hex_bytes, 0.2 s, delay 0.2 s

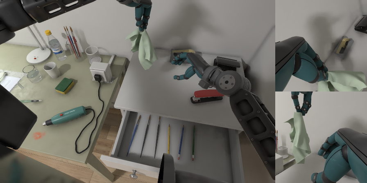R 125 470 447, -58 74 34, -1 -43 90, 44, tips 15 17 124, 21 76 125, 4 77 125, -13 77 122. L 1 358 578, 0 100 0, -64 0 -77, 0, tips 15 -37 126, 21 -50 126, 4 -51 126, -13 -47 122. Base. Camera 1523, -4 80 59, 100 5 0

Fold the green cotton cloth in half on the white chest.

800800800800800800899800800800800800800800800800800800800800800800800800800FFF800800800800800800800800800800800800800800800
